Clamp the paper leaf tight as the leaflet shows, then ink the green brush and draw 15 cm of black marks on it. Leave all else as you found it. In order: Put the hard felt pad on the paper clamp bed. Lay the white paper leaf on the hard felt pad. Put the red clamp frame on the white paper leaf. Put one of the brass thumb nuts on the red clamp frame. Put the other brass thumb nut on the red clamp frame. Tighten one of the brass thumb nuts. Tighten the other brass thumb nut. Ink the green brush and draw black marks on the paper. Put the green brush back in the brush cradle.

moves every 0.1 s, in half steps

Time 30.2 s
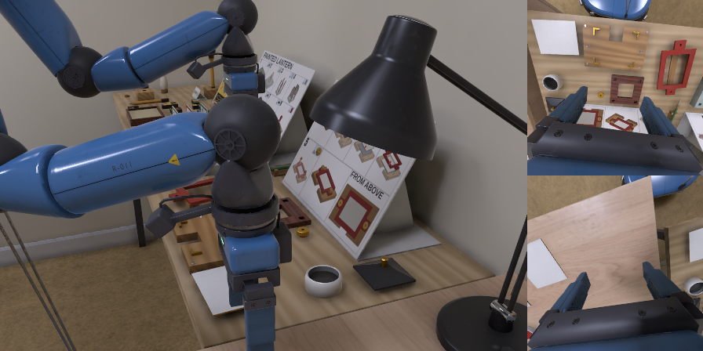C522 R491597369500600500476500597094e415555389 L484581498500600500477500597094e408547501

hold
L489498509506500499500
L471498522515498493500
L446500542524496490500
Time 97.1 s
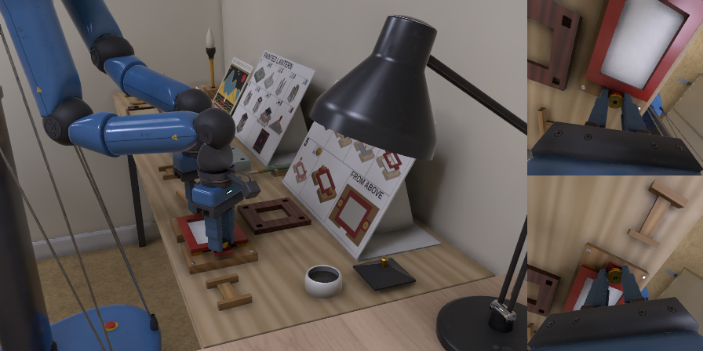C522 R473626469500600500445500416026e399570498 L458626511499600500415500447026e405548567

R500500500500552500500 L503498501500552500500
R500500500500582500500 L503498501499584498500
R500500500500606500500 L503498501499608498500
R500500500500616500500 L503498501500618500500
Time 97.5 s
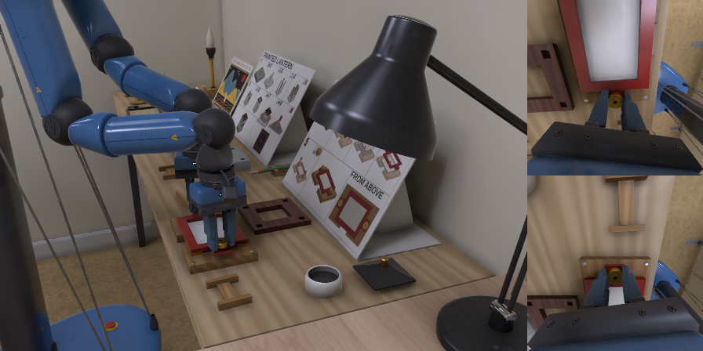C522 R473626469500600500408500460026e398570498 L458626511500600500400500502025e404549567

R500500500500618500500 L503498501500620500500
R500500500500618500500 L503498501499618498500
R500500500500618500500 L503498501499618498500
R500500500500618500500 L503498501500620500500
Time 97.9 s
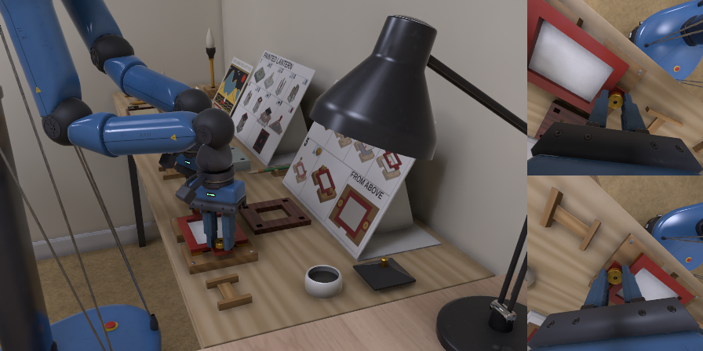C522 R473626469500600500412500547026e398570498 L458626511500600500439500579025e404549567

R500500500500618500500 L503498501500620500500
R500500500500618500500 L501498502499620498500
R502500499500618500500 L501498502499620498500
R502500499500616500500 L501498502500618500500
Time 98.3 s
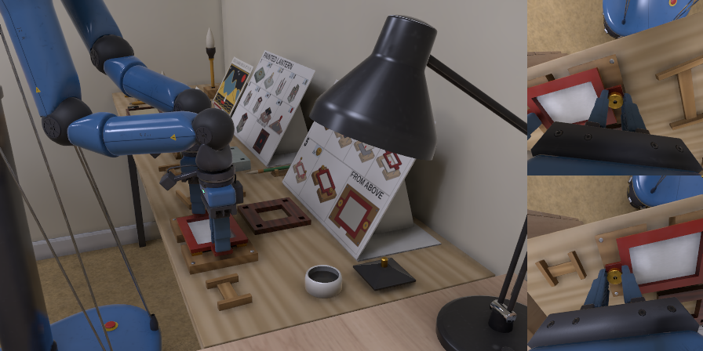C522 R473626469500600500481500598026e398570498 L458626511500600500524500597025e404549567

R502500499500616500500 L501498502500618500500
R502498499500618500500 L501498502500620500500
R502498499500618500500 L501498502500620500500
R502498499500618500500 L501498502500618500500
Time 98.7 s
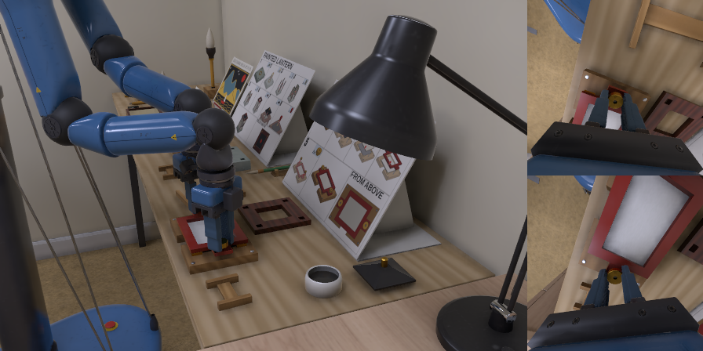C522 R473626469500600500564500576026e398570498 L458626511500600500591500542025e404549567

R502498499500618500500 L501498502500618500500
R502498499500618500500 L501498502500620500500
R501498497500618500500 L501498502500620500500
R501498497500618500500 L503498501500620500500
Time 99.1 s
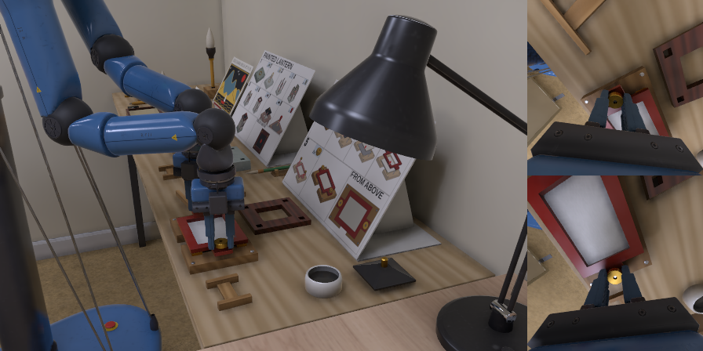C522 R473626469500600500600500498026e398570498 L458627511500600500590500456025e404549567

R501498497498618501500 L503498501499620498500
R499498498498618501500 L504498502499618498500
R499498498498618501500 L504498502499618498500
R499498498500618500500 L503498501499620498500
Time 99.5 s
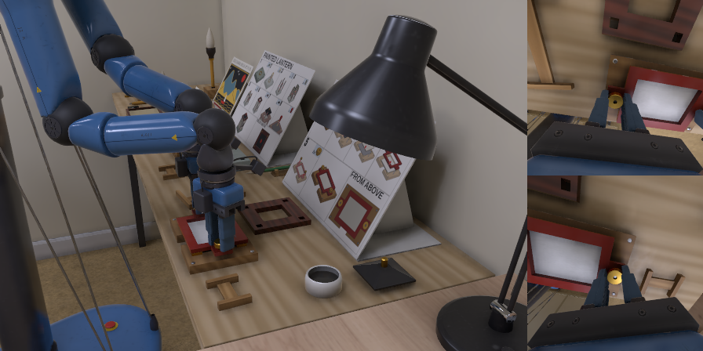C522 R473626469500600500560500420026e398570498 L458627511499600500522500402025e404549567

R499498498500612500510 L503498501499616498510
R499498498498592501500 L503498501499594498500
R499498498498566501500 L503498501499568498500
R500498500500536500500 L501498502500538500500
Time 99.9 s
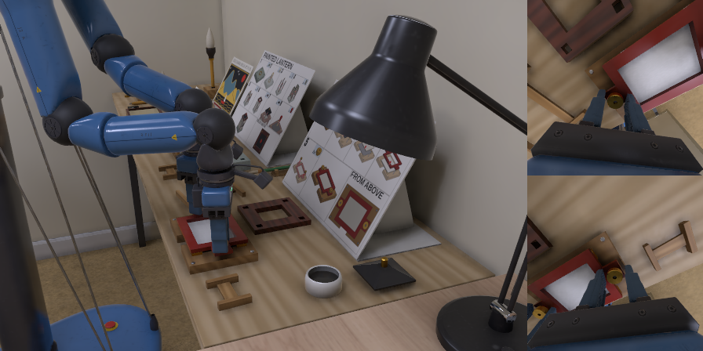C522 R473626469500600500495500400036e398570498 L459626511500600500454500411035e405548567

hold
hold
hold
hold
hold
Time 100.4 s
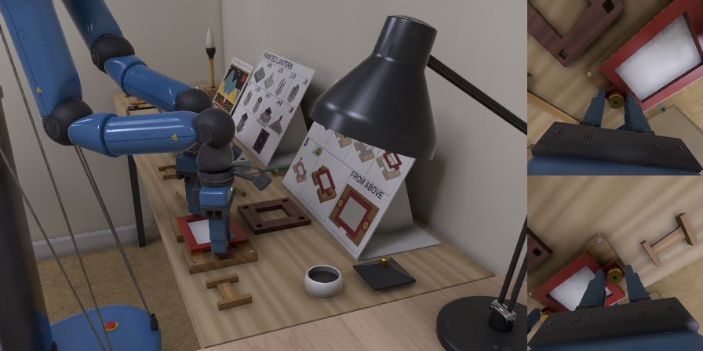C522 R473626469500600500490500400036e398570498 L459626511500600500449500414035e405548567

R498500501500476500500 L500500500500476500500
R498500501500448500500 L500500500500448500500
R500500500500418500500 L500500500500418500500
R500500500500396500500 L500500500500396500500
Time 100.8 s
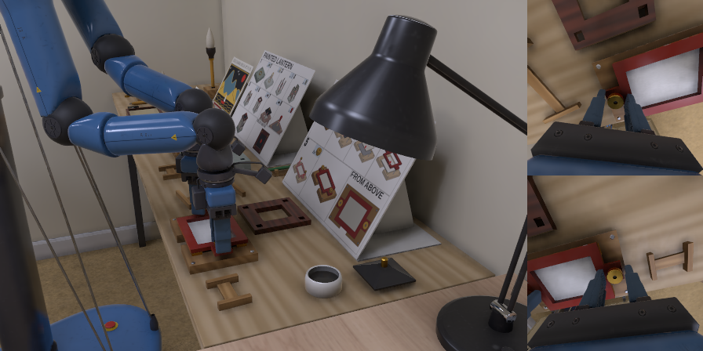C522 R473626469500600500537500407036e398570498 L459626511499600500493500400035e405548567

R500498500500388500500 L500498500500388500500
R500498500500386500500 L500498500500384500500
R500500500500384500500 L500500500500384500500
R500500500500384500500 L500500500500386500500
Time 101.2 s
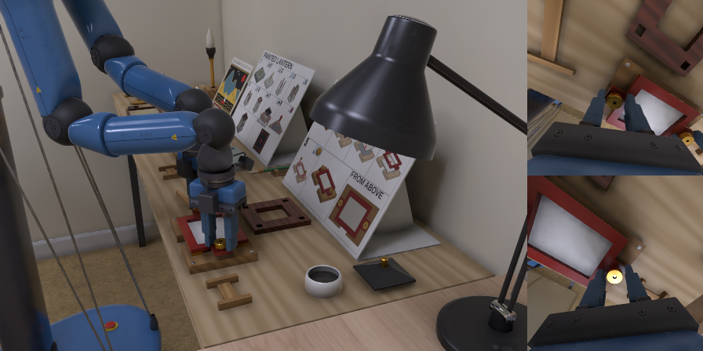C522 R473626469500600500595500468036e398570498 L459626511500600499572500431035e404549567

R500500500500386500500 L500498500500386500500
R500498500500386500500 L499498498500384500500
R498498501500384500500 L497500499501384502500
R498500501500384500500 L498500501501386502500
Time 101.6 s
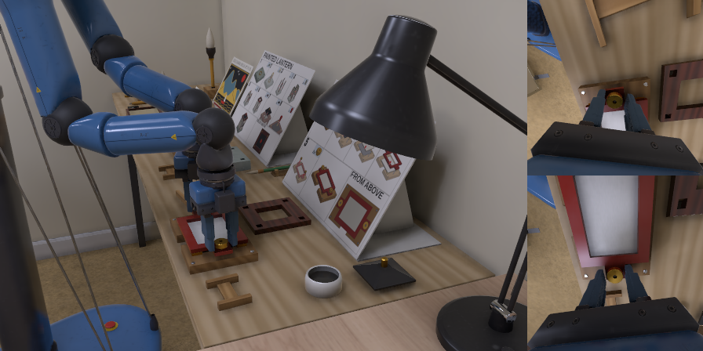C522 R473626469500600500585500552036e398570498 L458626511500600500599500511035e404549567

R500500500500384500500 L500498500500384500500
R500500500500384500500 L500500500500384500500
R500500500498386501500 L500500500500384500500
R500500500498386501500 L500498500500386500500
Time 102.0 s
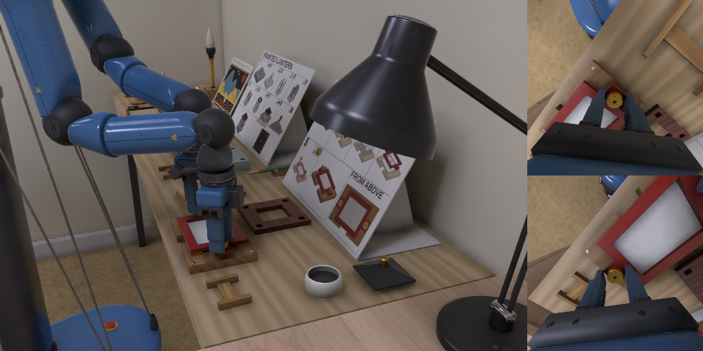C522 R473626469500600500514500599036e398570498 L459626511500600500554500584035e404549567

R500498500500384500500 L500498500500386500500
R500498500500384500500 L500500500500386500500
R498500501500384500500 L500500500500384500500
R500500500500386500500 L500500500500384500500
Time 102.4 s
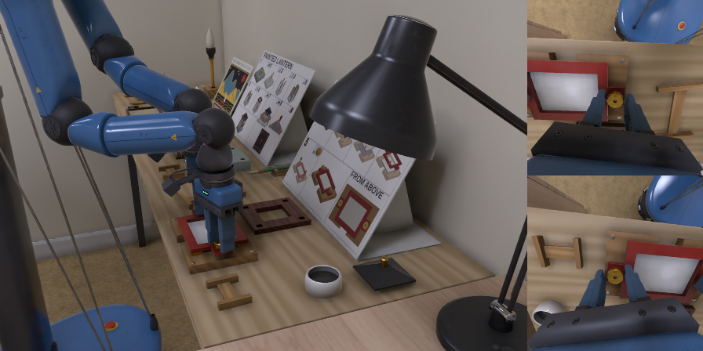C522 R473626469500600500433500574036e398570498 L459626511500600500470500596035e404549567

R500500500500386500500 L500500500500384500500
R500498500500386500500 L500500500500386500500
R498498501500384500500 L498500501500384500500
R500500500500388500464 L498498501500388500464
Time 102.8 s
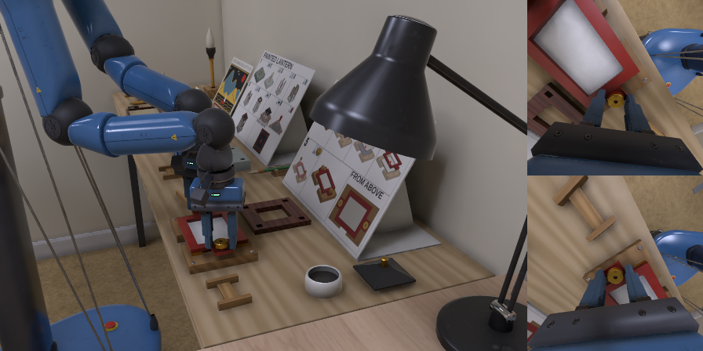C522 R473626469500600500400500496036e398570498 L458626511500600500408500539035e404548566

R500500500500410500500 L500498500500410500500
R500498500500434500500 L500500500500434500500
R500498500500464500500 L500500500500464500500
R500498500500494500500 L500500500500494500500
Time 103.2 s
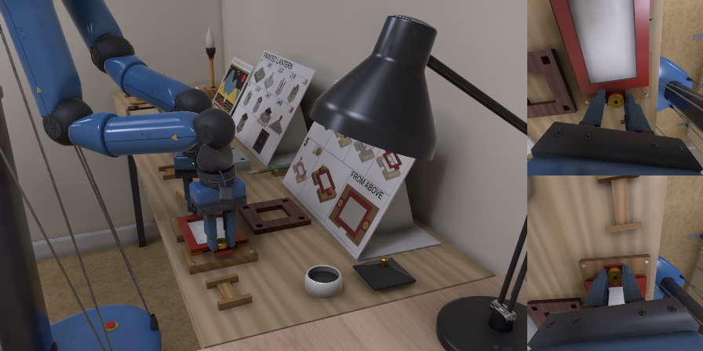C522 R473626469500600500410500457026e399570498 L459626511500600500400500499035e405548566

R500498500500524500500 L500500500500524500500
R500498500500550500500 L498500501500550500500
R500498500500580500500 L498498501500580500500
R500498500500604500500 L503498501500604500500
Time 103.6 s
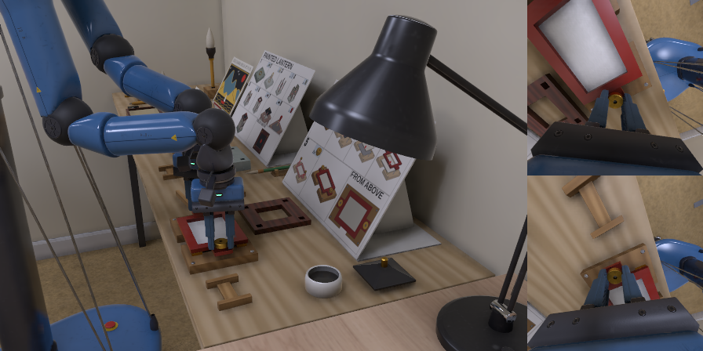C522 R473626469500600501400500502026e398570498 L458626511500600501410500544025e404548566

R500498500500614500500 L503498501500614500500
R500498500498614501500 L503498501500614500500
R500498500498614501500 L503498501500614500500
R500498500500616500500 L503498501498616501500
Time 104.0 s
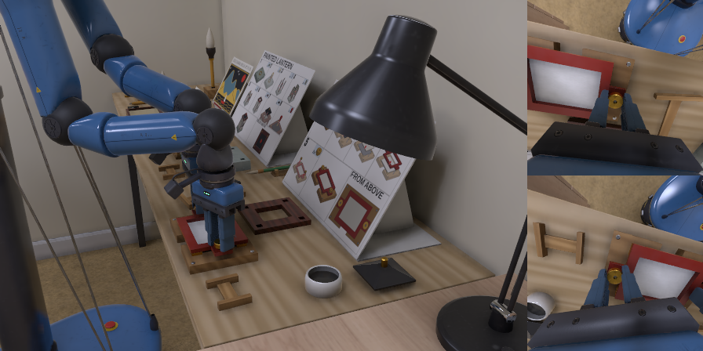C522 R473626469500600500437500578026e398570498 L458626511500600500476500597025e404548566

R500498500500616500500 L503498501500616500500
R500498500500616500500 L503498501499616498500
R500498500500616500500 L503498501499616498500
R502498499500616500500 L503498501500616500500
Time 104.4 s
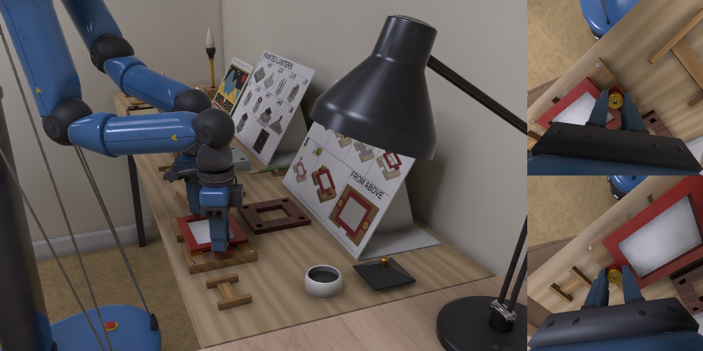C522 R473626469500600500520500598026e398570498 L458627511500600500560500580025e404549567

R502498499500616500500 L503498501500616500500
R502498499500614500500 L503498501499614498500
R502498499500614500500 L503498501499616498500
R502498499498616501500 L503498501500616500500
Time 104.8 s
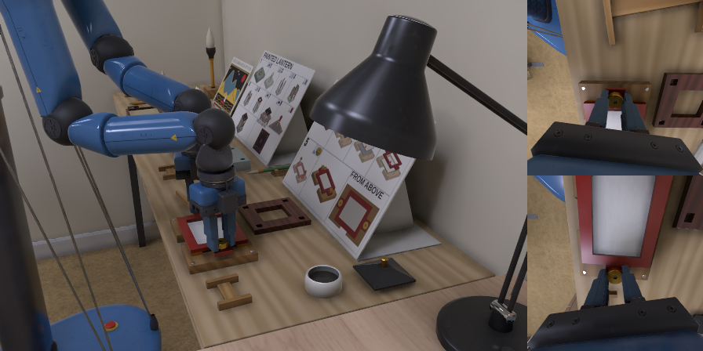C522 R473626469500600500588500548026e398570498 L458627511500600500600500506025e404549567

R502498499498616501500 L503498501500616500500
R499498498500616500500 L503498501500616500500
R499498498500616500500 L503498501500616500500
R500498500498616501500 L503498501499616498500
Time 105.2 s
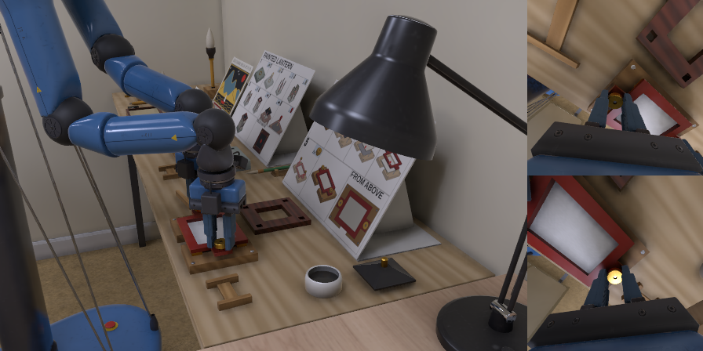C522 R473626469500600500593500463026e398570498 L458627511499600500569501428026e405548566

R500498500498618501500 L502498499499618498500
R500498500500618500500 L500498500500618500500
R500498500500616500500 L500498500500618500500
R500498500500614500510 L498498501500614500510
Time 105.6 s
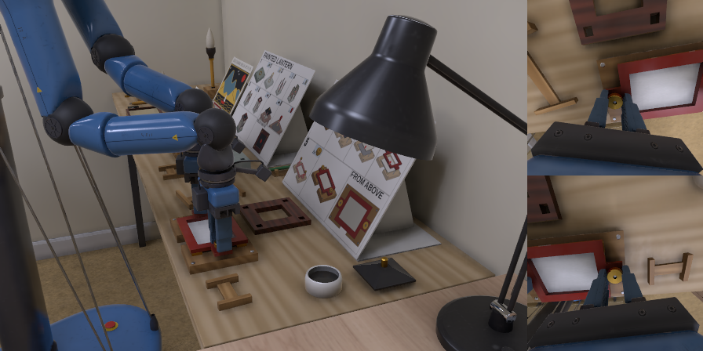C522 R473626469499600500532501405026e399570498 L459626511500600500488500401026e405548566

R500498500499594498508 L498500501500592500509
R500500500499568498500 L498500501500568500500
R500500500500536500500 L499500503500538500500
hold
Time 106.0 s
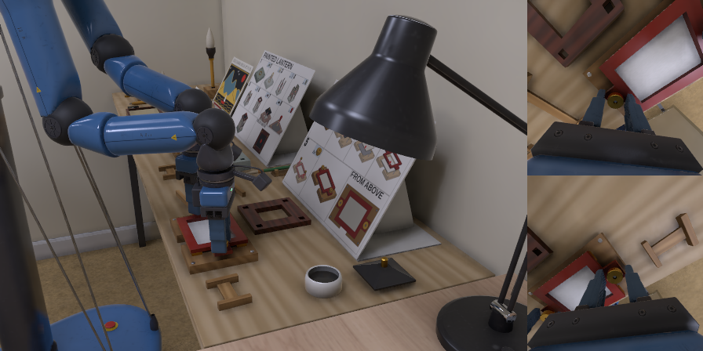C522 R473626469500600500490500400035e398570498 L458626511500600500449500414035e405548566

R500500500500502500500
R498500501
hold
hold
hold
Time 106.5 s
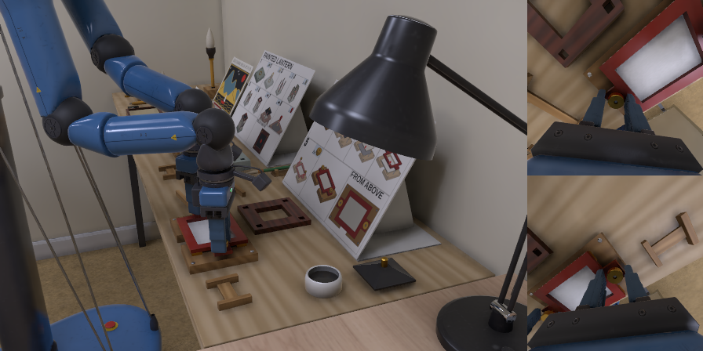C522 R473626469500600500490500401035e398570498 L459626511500600500449500414035e405548567

R500478500 L500476500
R501456502500496500486 L499454503
R503450510498482501500 L493448520
R504456523498462501500 L489454544
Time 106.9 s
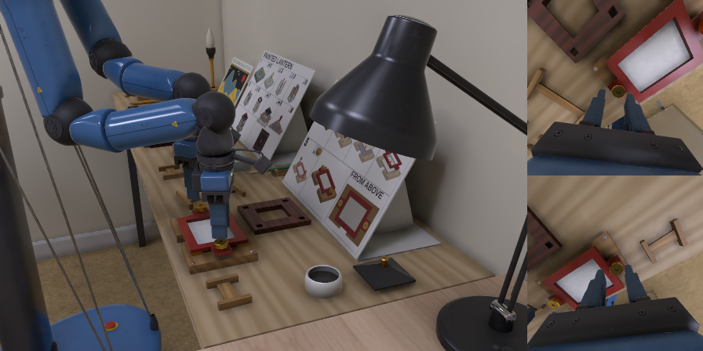C522 R474618471500600500500500400035e399570498 L458617514500600500449500414035e402552569

R510474540497436499500 L485466579
R516490551497416499500 L479480608499498498500
R517498555496408500500 L474492623497488495500
R517498555495408499500 L473498626494480490500
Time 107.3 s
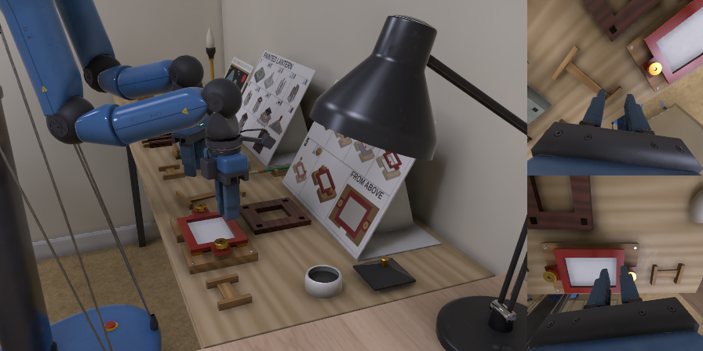C522 R477615482501600497559497419021e399570500 L453613537504600497454499411035e392563585

R514500555496408498500 L471502627491472485500
R516500553497408499500 L470506625489466481500
R516498553496408500500 L469508623490464480500
R517498555496408500500 L470508625490466480500
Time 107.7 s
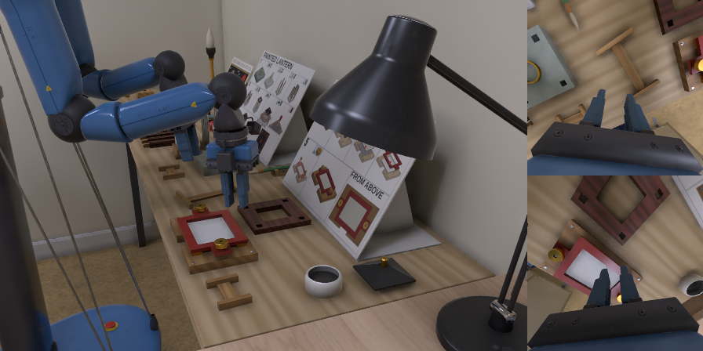C522 R480615494504600495597495477021e399570502 L447614564519598492477496403035e370571605

R517500555496408500500 L473508621490468480500
R517500555495408499500 L474508611492470484500
R517500555495408499500 L481506584495476487500
R516500553494408501500 L486504555497484490500
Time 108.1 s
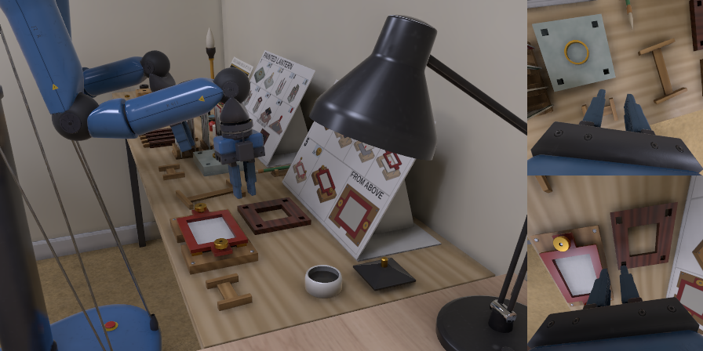C522 R484615506508600495589495546021e400570505 L442615585532594490495491400035e349571614

R519500554494408501500 L493502527
R519498554493408500500
R519498554491408501500 L500500500500500500500
R517500555491408501500 L500500500
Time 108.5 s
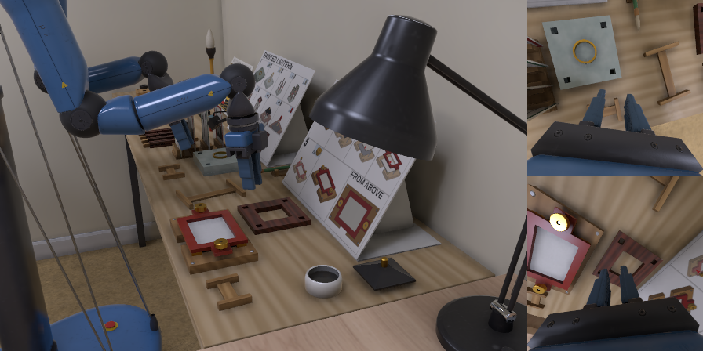C522 R488615518511599495538501592021e403569507 L442615587533594491497491400035e346570614

R517500555490408499500
R517498555490408499500 L500500500
R515498556490408499500
R517498555490408499500
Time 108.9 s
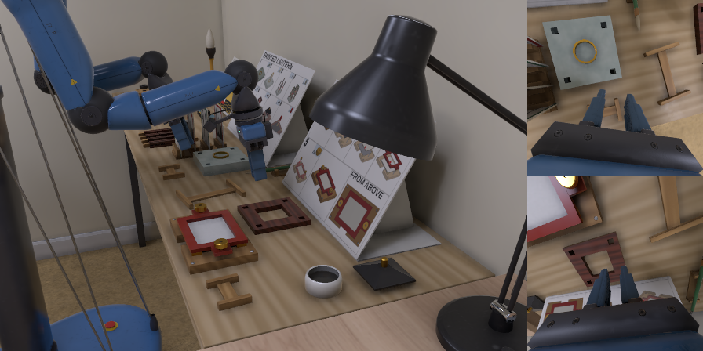C522 R492615531515599496469508595021e406568511 L442615587533594491497491400035e346570614

R517500555487408498500
R517500555487408498500
R518498557487408498500
R515498556487408498500
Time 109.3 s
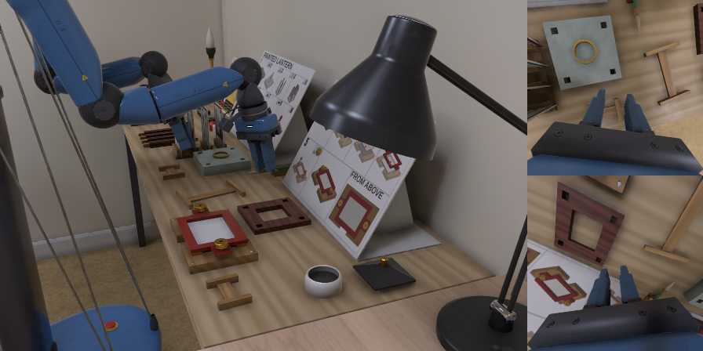C522 R496615543518598498416517551021e410566515 L442615587533594491497491400035e346570614

R517498555486408497500
R517498555485408498500
R517498555484410496500
R517500555484410496500
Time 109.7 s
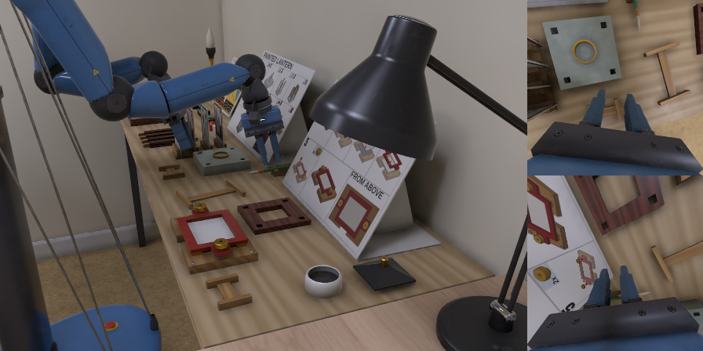C522 R499615555521598500404521483021e415564520 L442615587533594491497491400035e346570614

R515500556484408496500
R515498556484408496500
R515498556483408494500
R518498557483410494500
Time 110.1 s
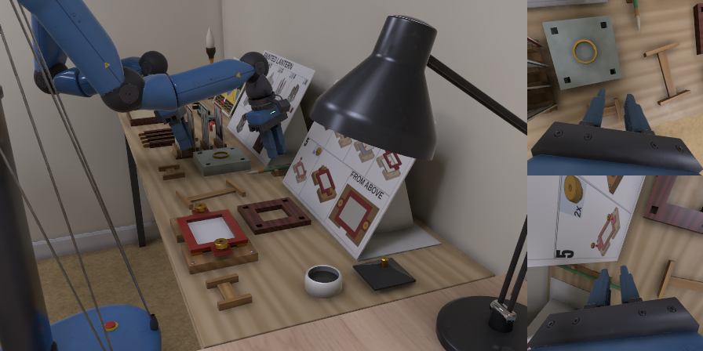C522 R503615568524597502439517423021e419561525 L442615587533594491497491400035e346570614

R517498555483410494500
R515498556484408493500
R515500556484408493500
R514504555485414495500
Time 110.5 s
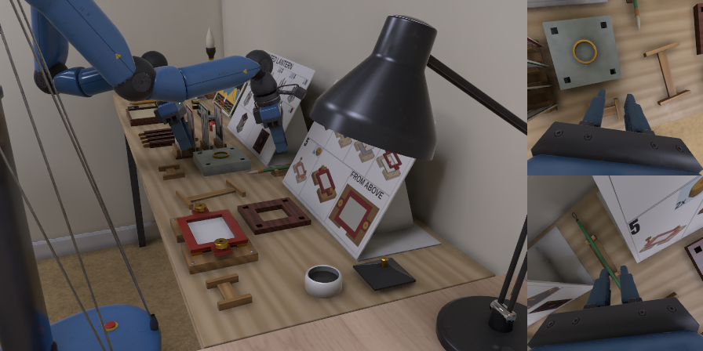C522 R507615580525597507503506400021e424556531 L442615587533594491497491400035e346570614

R511522542486432497500
R508542528491452496500
R504548514496474498500
R500540504
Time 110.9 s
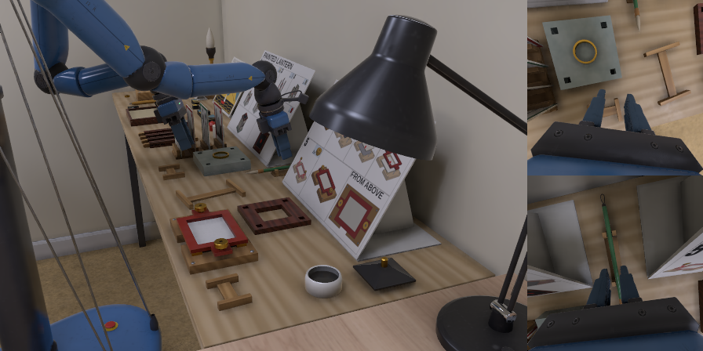C522 R508624586524597508533500406021e429552536 L442615588533594491497491400035e346570614

R499522498
R499506498
hold
hold
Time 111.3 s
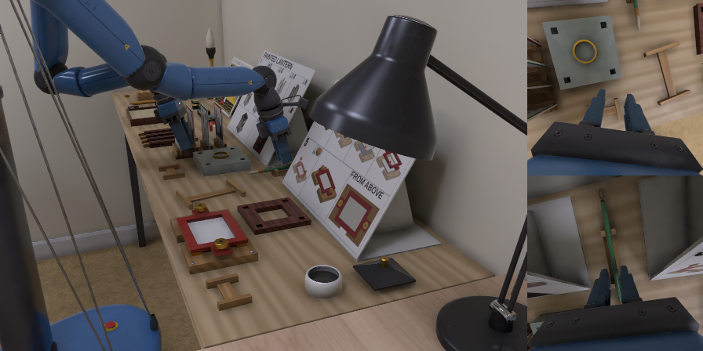C522 R508626585524597509533500406021e429551536 L442615587533594491497491400035e346570614

R501512502
R501524502
R500526500
R497524499500500500479
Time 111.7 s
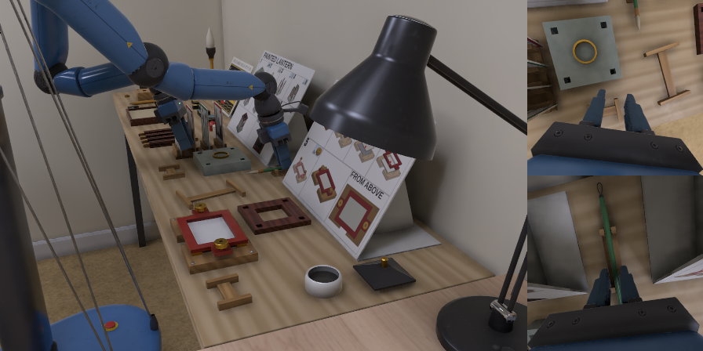C522 R508631586524597509533500406021e431550537 L442615587533594491497491400035e346570614

R498518501
R500510500
hold
hold
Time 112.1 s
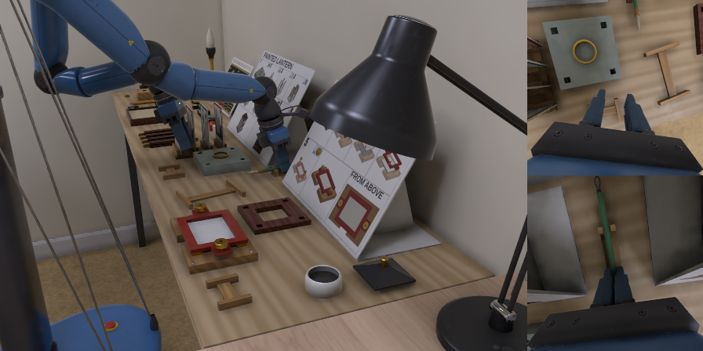C522 R508633586524597509533500406008e432549538 L442615587533594491497491400035e346570614

R500500500
hold
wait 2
R500486500
R500468500
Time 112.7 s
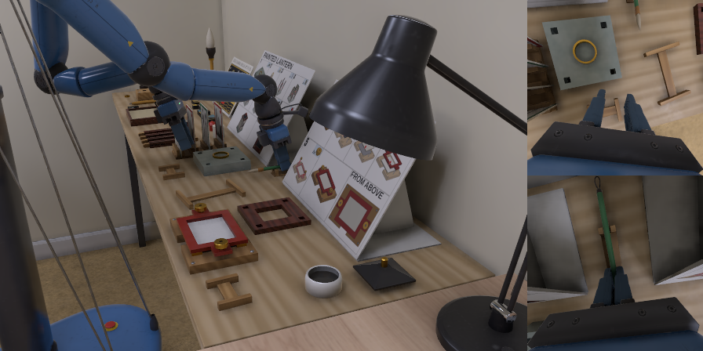C522 R508631586524597509533500406008e431549538 L442615587533594491497491400035e346570614

R499442498
R495426496498500497500
R482428483497500488500
R470440469499502479500
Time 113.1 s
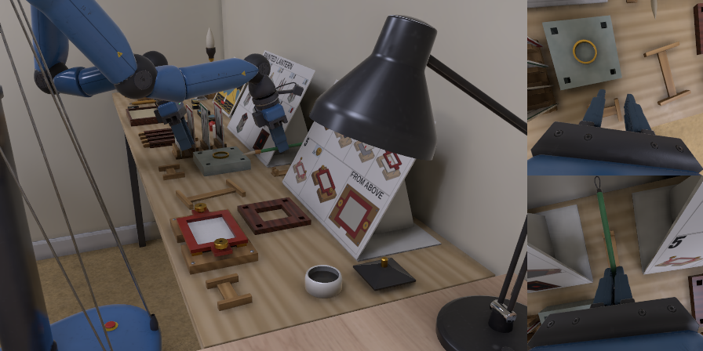C522 R506616583531595508533497406008e424556534 L442615588533594490497491400035e346570614

R459450455499502471500
R446456441497502460500
R440462427496504454500
R452464408496510454500
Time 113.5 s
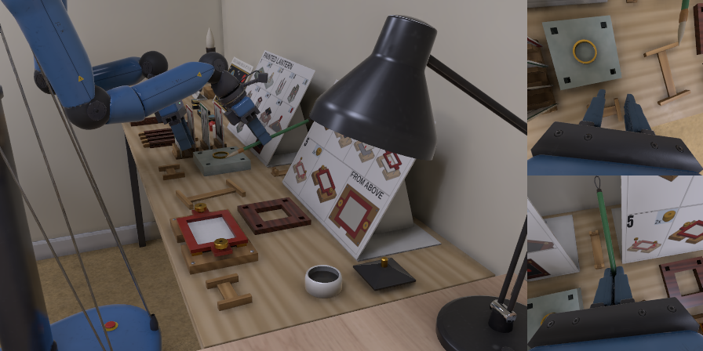C522 R494606569557582505528486405008e402568519 L442615587533594490497491400035e346570614

R471468389495516456500
R499474374493524462500
R521480368494530466500
R533484368493532469500
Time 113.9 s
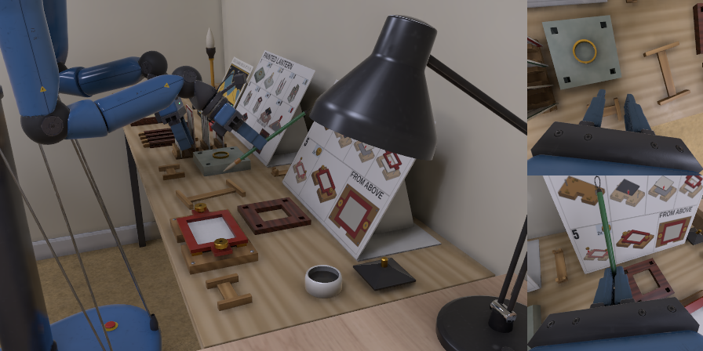C522 R495601542577563490505478403008e384572505 L442615587533594490497491400035e346570614

R535484367493534469500
R536484369494532471500
R537484371495532473500
R538484370496532474500
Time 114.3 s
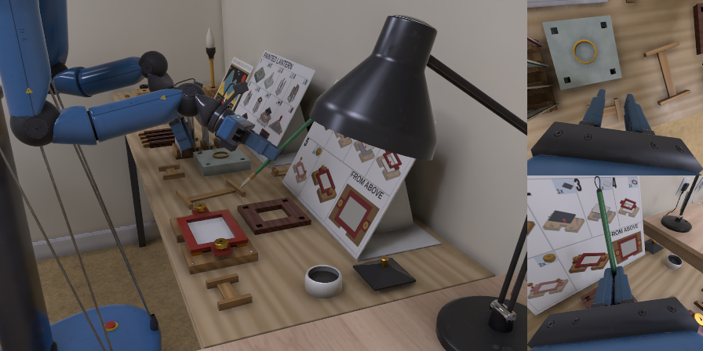C522 R503597514583546468477477406008e380572503 L442615587533594491497491400035e346570614

R541486370496530474500
R542486372498528473500
R542486372499528475500
R540484373497530476500
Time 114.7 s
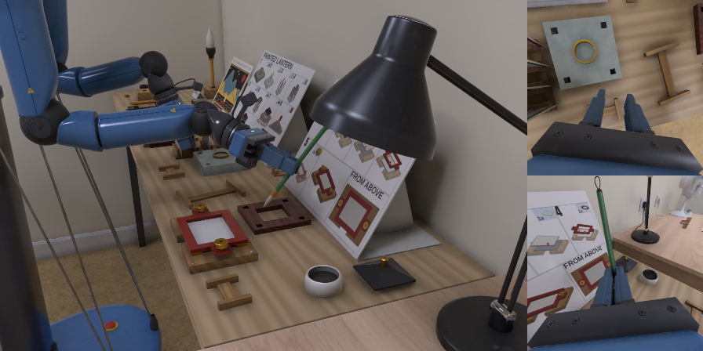C522 R512594485581530450453482413008e384572504 L442615587533594491497491400035e346570614

R538484372497530476500
R538486372499528475500
R539486374499528475500
R539486374497528476500
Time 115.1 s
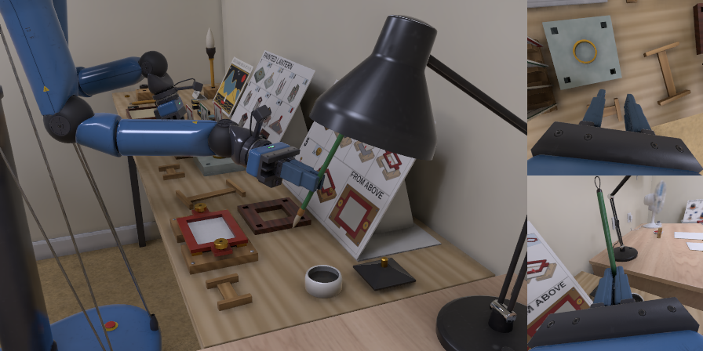C522 R520591458573515433434492426008e397570503 L442615587533594491497491400035e346570614

R536490381498526478500
R528506404500522481500
R518520433499516487500
R509532464500508493500
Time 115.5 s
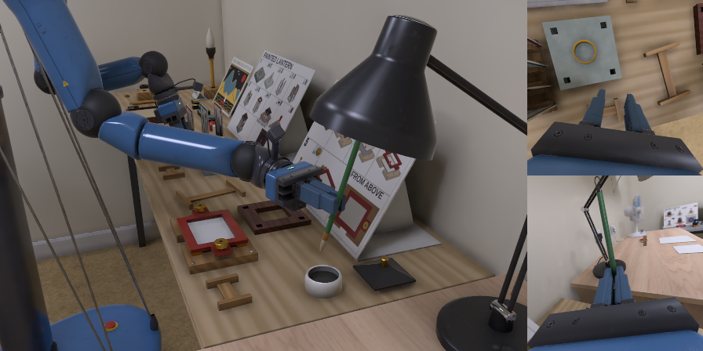C522 R526593439564505423423500436008e412566499 L442615587533594491497491400035e346570614

R504534488
R501522497
R500506500
hold
hold
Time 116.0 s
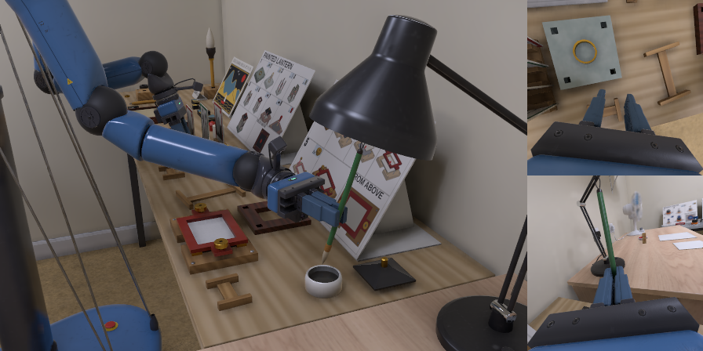C522 R526597438564506423423501436008e415565498 L442615587533594491497491400035e346570614

R500512500
R498526501
R498532501500502500500
R500532500
